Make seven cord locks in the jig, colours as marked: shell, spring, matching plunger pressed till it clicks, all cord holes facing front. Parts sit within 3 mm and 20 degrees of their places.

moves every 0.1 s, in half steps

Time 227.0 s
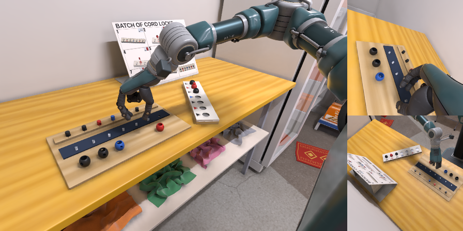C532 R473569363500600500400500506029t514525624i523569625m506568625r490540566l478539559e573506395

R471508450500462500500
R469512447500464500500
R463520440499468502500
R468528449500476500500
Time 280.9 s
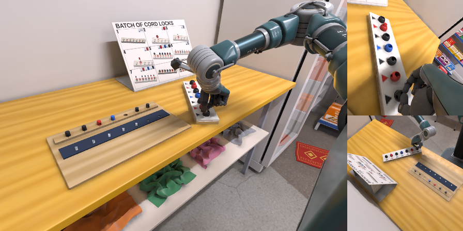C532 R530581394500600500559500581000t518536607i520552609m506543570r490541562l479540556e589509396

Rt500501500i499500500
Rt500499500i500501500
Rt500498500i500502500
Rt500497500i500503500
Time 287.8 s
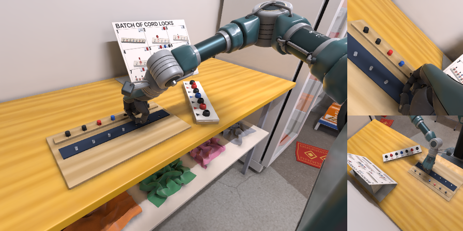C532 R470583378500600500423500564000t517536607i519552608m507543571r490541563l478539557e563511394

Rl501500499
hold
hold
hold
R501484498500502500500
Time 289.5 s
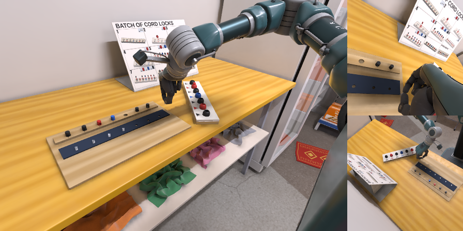C532 R495571389499600500478500597000t517536607i519552608m507543570r491541562l479539556e576502394

R548500519501536498500
R550500520501536498500
R548498521500536500500
R546498520500536500500
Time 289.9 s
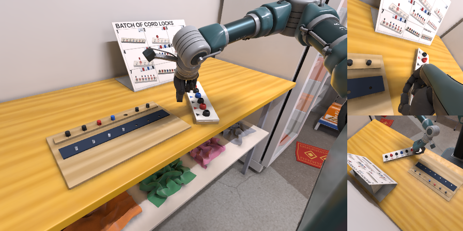C532 R505571394499600500505500600000t517536607i519552608m507543570r491541562l479539556e581503395

R546498520501536498500e520498500
R546500520501536498500
R546502520501536498500
R548506519500534500500
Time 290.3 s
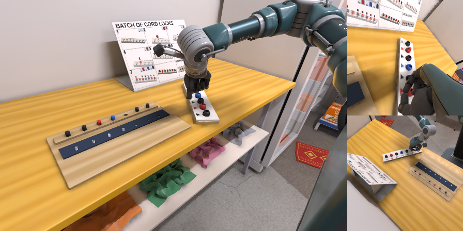C532 R516571399500600500532500595000t517536607i519552608m507543570r491541562l479539556e585504395

R548508519500534500500
R550514520500532500500
R549520523501528498500
R534524517501518498500
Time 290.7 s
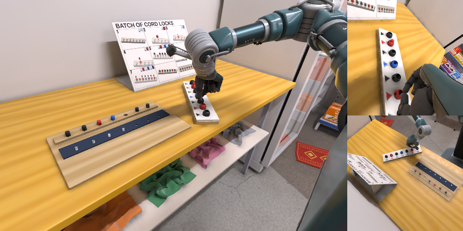C532 R526574404500600500553500585000t517536607i519552608m507543570r491541562l479539556e592507395

R515526505
R505516498
R501504498500500500500
hold
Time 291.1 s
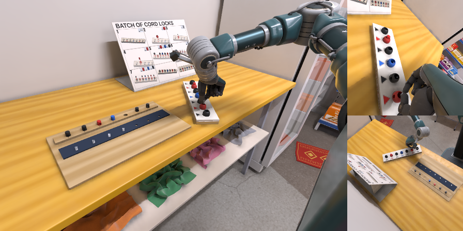C532 R529578405500600500556500583000t517536607i519552608m507543570r491541562l479539556e593509396

hold
hold
R500506496
R499512493
R500512496
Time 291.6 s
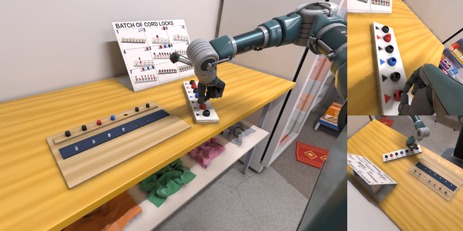C532 R528580405500600500556500583000t517536607i519552608m507543570r491541562l479539556e593510396

R501508498
hold
R502500496
hold
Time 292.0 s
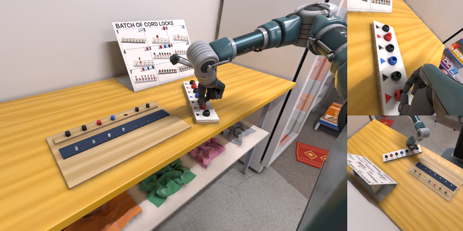C532 R529581405500600500556500583000t517536607i519552608m507543570r491541562l479539556e593510396

hold
hold
R498500499
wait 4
Rt500501499i500499499
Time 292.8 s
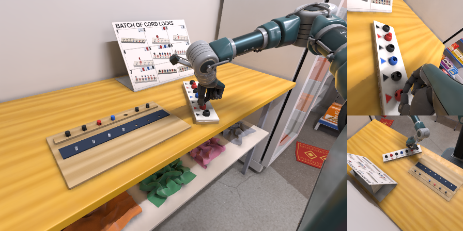C532 R528581405500600500556500583000t517536607i519552608m507543570r491541562l479539556e592510396

Rt501500500i500499500
Rt500499500i500501500
Rt500498500i500502500
Rt500497500i500503500
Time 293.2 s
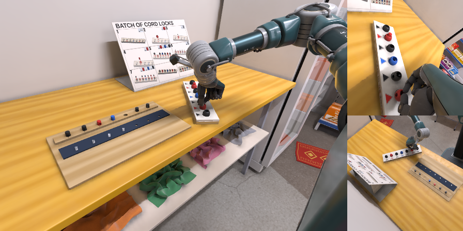C532 R528581405500600500556500583000t517535606i519553608m507543570r491541562l479539556e592510396

Rt500493500i499510500m500500502r500500502l500500502
Rt500496500
Rt500499500i499506500
Rm499500503r500500502l500500502
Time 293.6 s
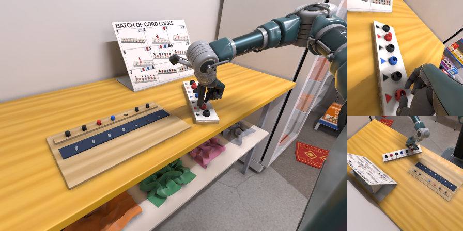C532 R528581405500600500556500583007t517531606i518562608m507543572r491540564l479539558e592510396

hold
R499492497
R501478498
R488466493500496500500e497480497
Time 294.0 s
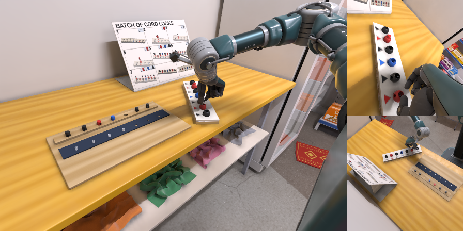C532 R528578405500600500556500583006t517532606i518562608m506543574r491540566l479539559e593509396

R466462483500488500500
R450468474500478500500
R447480470500470500500
R450488469502466501500
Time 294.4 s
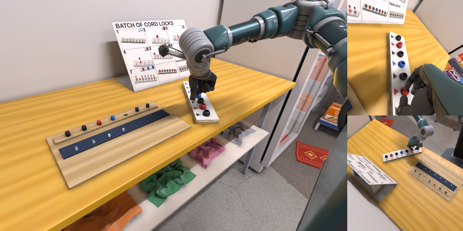C532 R518572400500600500540500592006t517532606i518562608m506543574r491540566l479539559e587505395

R450492469502464501500
R450496469500464500500
R453500473500464500500
R453502473500464500500
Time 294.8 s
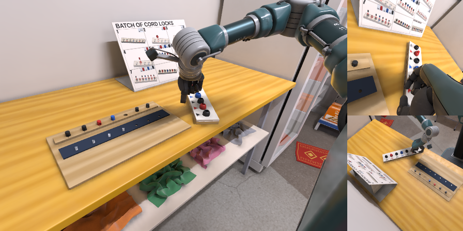C532 R507572394500600500513500599006t517532606i518562608m506543574r491540566l479539559e580504395

R451500472499464502500
R448500473499464502500e476492496
R448500473500464500500
R447500470500464500500
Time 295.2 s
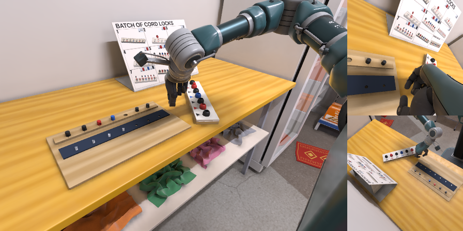C532 R496572388501600500486500599006t517532606i518562608m506543574r491540566l479539559e574502394

R447498470499464502500
R447496472501466503500
R449496471502466501500
R451498472500464500500
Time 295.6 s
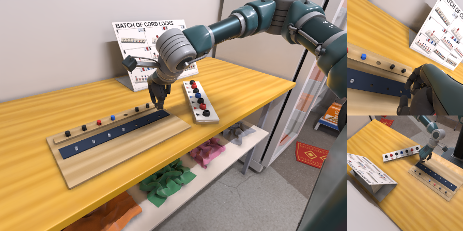C532 R484572382500600500460500592006t517532606i518562608m506543574r491540566l479539559e568502393

R451500472499464502500
R452500470499464502500
R450502469500464500500
R452506470500464500500
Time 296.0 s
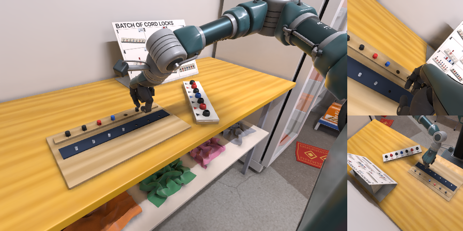C532 R474573376501600500437501577006t517532606i518562608m506543574r491540566l479539559e563503393

R452510470501466503500
R455518474501466503500
R453532477500468500500
R464540482500478500500e475522498
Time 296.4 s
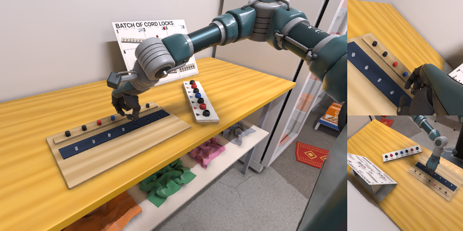C532 R463578372501600500420500560006t517532606i518562608m506543574r491540566l479539559e557507392

R481536489499490502500e482516496
R496524494499496502500e494510499
R502510496e499508502
R501502498
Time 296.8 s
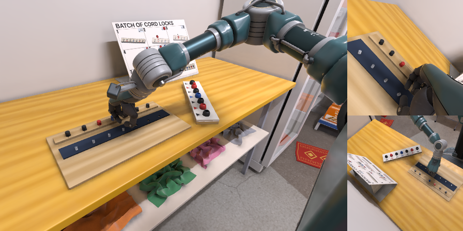C532 R462583371500600500418500557006t517532606i518562608m506543574r491540566l479539559e554509391

hold
hold
hold
R497508497
R495516496
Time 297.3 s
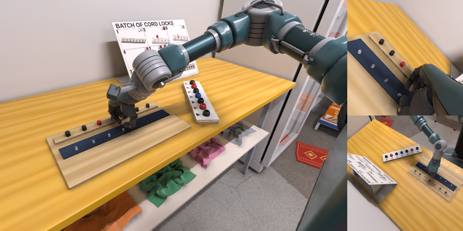C532 R462584371500600500418500557006t517532606i518562608m506543574r491540566l479539559e554510392

R497518497
R499514497
hold
hold
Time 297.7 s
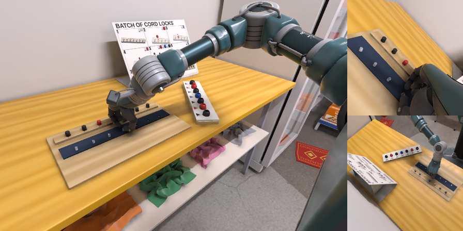C532 R461586371500600500418500557006t517532606i518562608m506543574r491540566l479539559e553511392

R501500498
hold
hold
hold
R499500497
R497502497
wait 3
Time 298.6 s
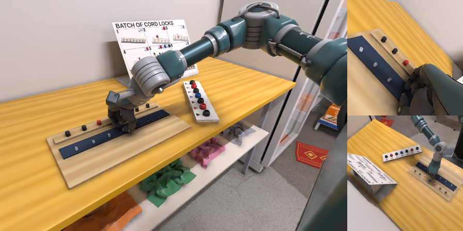C532 R461587371500600500418500557006t517532606i518562608m506543574r491540566l479539559e553512391

R503498497
R503496497
hold
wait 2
Rt500505500i501494500
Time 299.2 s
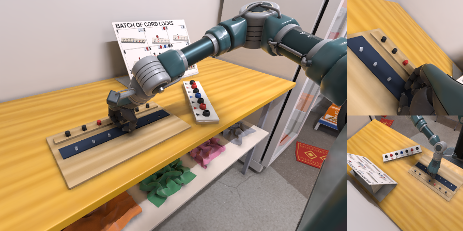C532 R461587370500600500418500557006t517532606i518562608m506543574r491540566l479539559e553511392

hold
hold
Ri500494499
Ri500494499
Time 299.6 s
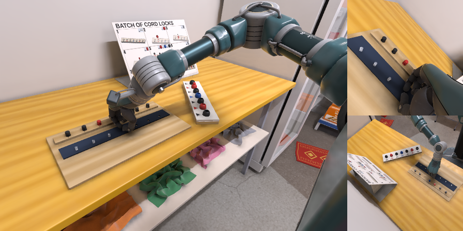C532 R461587370500600500418500557000t518537607i519556608m506543574r491540566l479539559e553511392

Rt500501500
Rt500502500
Rt500500499i500499499
Rm500500498r499500498l500500498
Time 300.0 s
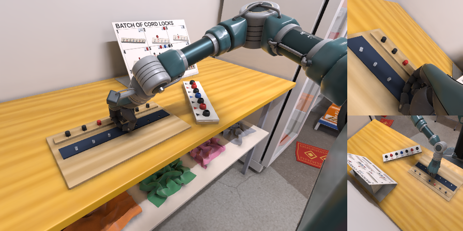C532 R461586370500600500418500557000t517537607i519553608m506543574r491540566l479539559e553511392

Rt500501499i500497499
Rm500500497r500500497l500500498
Rl500500498
hold
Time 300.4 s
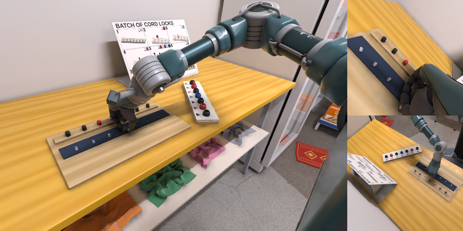C532 R461586371500600500418500557000t517536607i519552608m506543571r490540563l478539557e553511392

R501490498
R501476498
R499472497
R499484497
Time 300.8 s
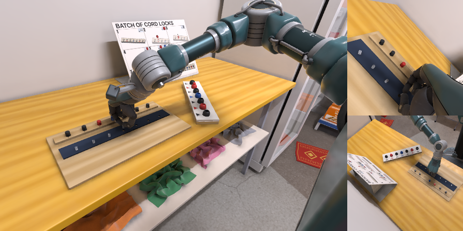C532 R461583371500600500418500557000t517536607i519552608m506543571r490540562l478539556e554509391

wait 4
R501500498
hold
hold
hold
R500484500
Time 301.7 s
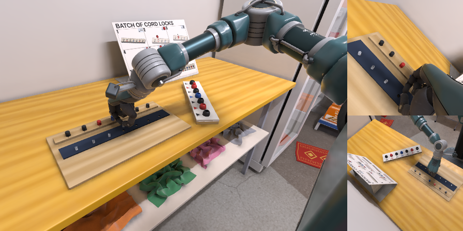C532 R461582371500600500418500557000t517536607i519552608m506543571r490540562l478539556e554509391

R502468505500504500500
R516456524500512500500
R531452544500520500500
R541462555500528500500
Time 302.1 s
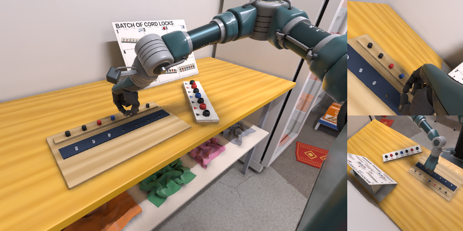C532 R465574376500600500423500564000t517536607i519552608m506543571r490540562l478539556e559505392

R544478559500532500500
R544492563501534498500
R545498568501536498500e531496505
R546498570501536498500
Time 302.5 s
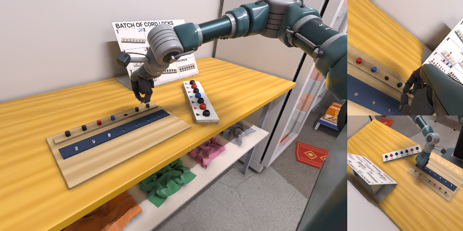C532 R475571391500600499442500582000t517536607i519552608m506543571r490540562l478539556e568504394

R548496569500536500500
R550496570502536501500
R548498571503536499500
R547500568501536498500
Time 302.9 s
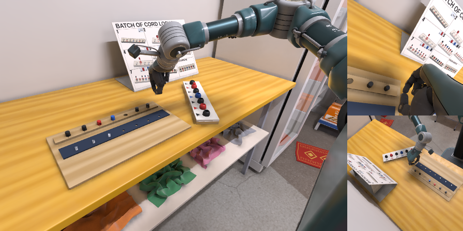C532 R485571407499600500466500594000t517536607i519552608m506543571r490540562l478539556e575505395

R546500564501536498500
R548498565500536500500
R548498565500536500500e517500501
R547498567501536498500
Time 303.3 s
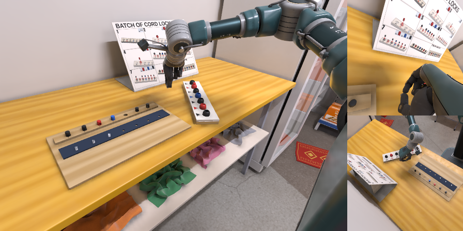C532 R496571422500600499493501600000t517536607i519552608m506543571r490540562l478539556e580506396

R545496566503536499500
R547500567502536501500
R547502568500536500500
R548500571501536498500
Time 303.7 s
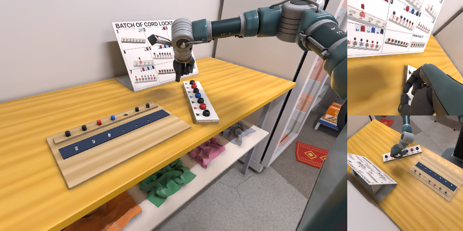C532 R506571437499600499521501598000t517536607i519552608m506543571r490540562l478539556e582507396

R546498570501534498500
R547498567502534501500
R548502565502534501500
R549512567501530498500
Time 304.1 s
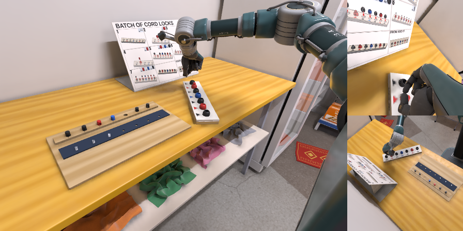C532 R516572453499600500545501589000t517536607i519552608m506543571r490540562l478539556e581510396

R546520564501522498500
R532526542502512501500
R515524515502504501500
R504514500
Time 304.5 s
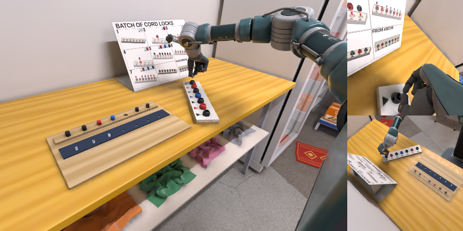C532 R523577463500600499555501584000t517536607i519552608m506543571r490540562l478539556e580513397

hold
hold
hold
R498506495
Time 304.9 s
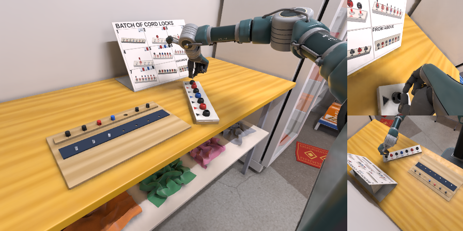C532 R523578463500600500555500584000t517536607i519552608m506543571r490540562l478539556e580514397

R499514493
R498516495
R499514497
hold
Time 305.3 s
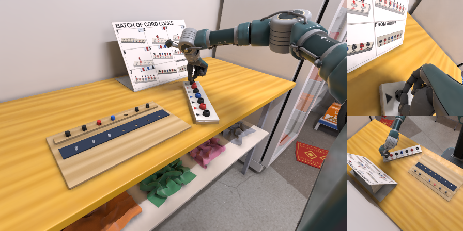C532 R523581462500600500555500584000t517536607i519552608m506543571r490540562l478539556e580515397

hold
R502498496
hold
hold
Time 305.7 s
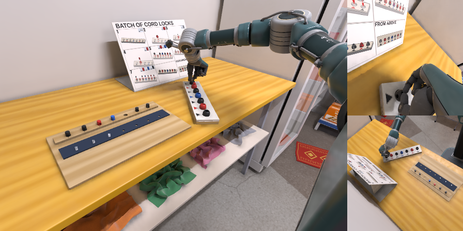C532 R523581462500600500555500584000t517536607i519552608m506543571r490540562l478539556e580515397

hold
hold
R502498496
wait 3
R499496497
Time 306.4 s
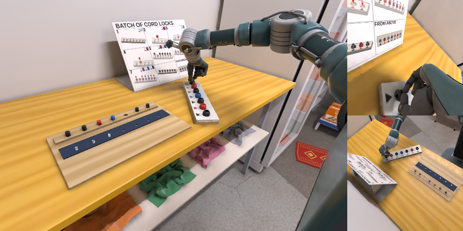C532 R523581462500600500555500584000t517536607i519552608m506543571r490540562l478539556e580515397

hold
hold
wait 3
R502496496
hold
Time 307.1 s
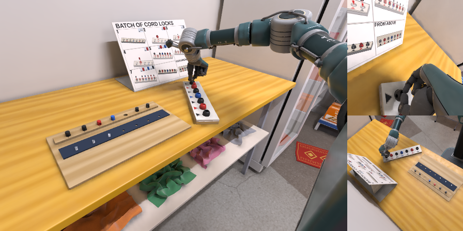C532 R523581462500600500555500584000t517536607i519552608m506543571r490540562l478539556e580515397

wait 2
Rt500501499i500499499
Rt499500500i500499500
Rt500499500i500501500
Rt500498500i500502500
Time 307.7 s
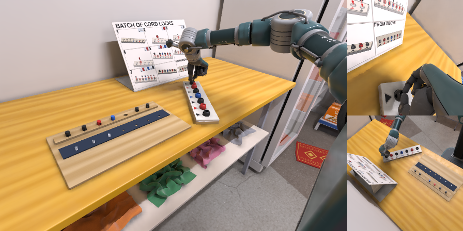C532 R523581462500600500555500584000t517536607i519552609m506543570r490540562l478539556e580515397

Rt501497500i500503500
Rt500493501i498510500m500500502r500500502l500500502
Rt500496500
Rt500499500i499507500m500500502
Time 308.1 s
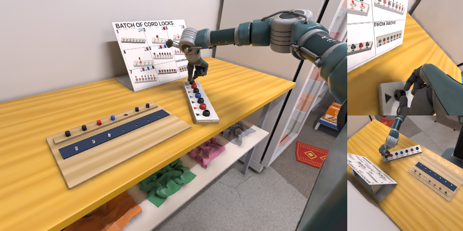C532 R523581462500600500555500584006t517530607i518560608m506543572r490540564l478539558e580515397

Rm500501502r500500502l501500502
hold
R499490497
R499474497i500499499m500500501e495484498
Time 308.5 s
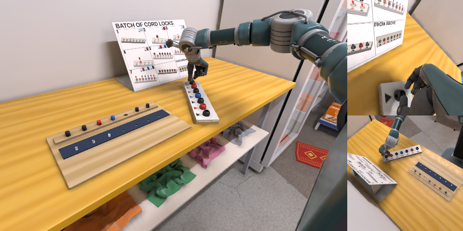C532 R523580462500600500555500584007t517532607i518563609m506544574r490540566l479539559e580515397

R489462484500498500500e497480497
R473462462500492500500e497480497
R458470440500484500500e499484497
R449478427500474500500
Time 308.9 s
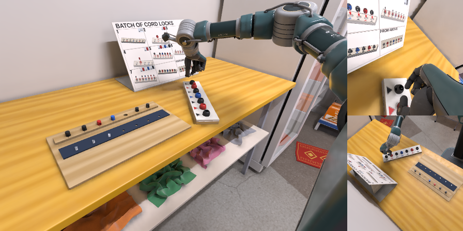C532 R518573455500600500549500587006t517532607i518562608m506543574r490540566l479539559e580510397

R449488423500468500500
R450496426500466500500
R451500428500464500500
R451500428500464500500
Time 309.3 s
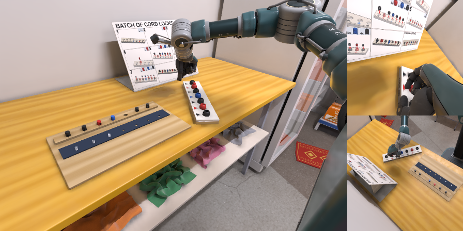C532 R507572439500600500525500597006t517532607i518562608m506543574r490540566l479539559e581508396

R453498427500464500500
R454498425500464500500
R454500425500464500500e488490497
R453500427500464500500
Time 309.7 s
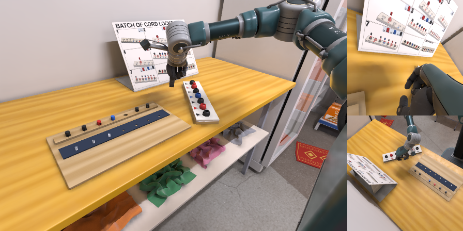C532 R497572424500600501498499600006t517532607i518562608m506543574r490540566l479539559e579506396

R452498429497464501500
R450498430497464501500
R449498432500464500500
R448498434500464500500
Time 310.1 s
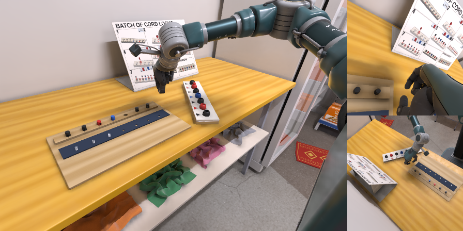C532 R486572409500600500471500596006t517532607i518562608m506543574r490540566l479539559e574505395

R448498434500464500500
R450498430500466500500
R451500428499466502500e466494492
R451502426499464502500
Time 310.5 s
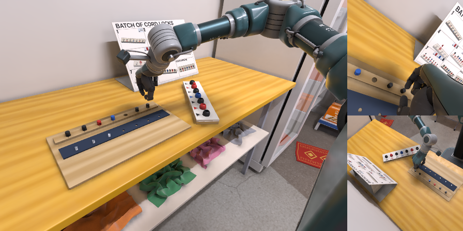C532 R474572394500600500447500585006t517532607i518562608m506543574r490540566l479539559e567504394

R454500425500464500500
R454500425500464500500
R451500426500464500500
R449504427500464500500
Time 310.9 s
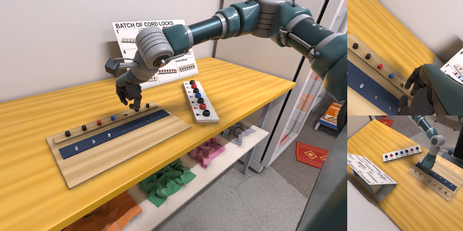C532 R464572378500600500426500567006t517532607i518562608m506543574r490540566l479539559e558504391

R448516429499468502500
R451538433499476502500
R463546449500484500500
R481542470500492500500
